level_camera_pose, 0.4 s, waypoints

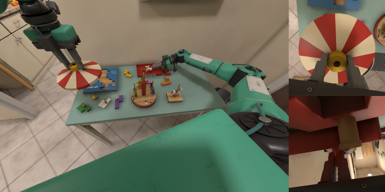R 77 465 632, -92 40 0, 0 0 -100, 5. L -259 219 303, 0 100 0, 100 0 3, 34. Camera 516, 0 81 59, 100 0 0
R519616408408540500500500400005 L435555326500600500600500503034

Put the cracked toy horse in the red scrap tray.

R519616408408540500500501400028 L435555326500600500600500503024
